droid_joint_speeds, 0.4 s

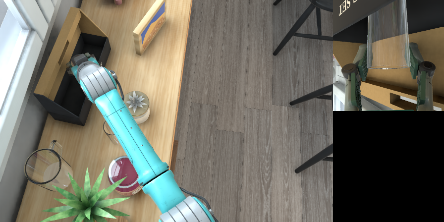R joints -41 59 39 0 -46 0, 1049 640 106, 60 51 -62, -65 76 -1, 51. Camera 565 311 960, 39 4 -92, 13 -99 1

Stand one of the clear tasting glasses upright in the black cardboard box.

[0.00, 0.00, 0.00, 0.00, 0.00, 0.00, 0.29]
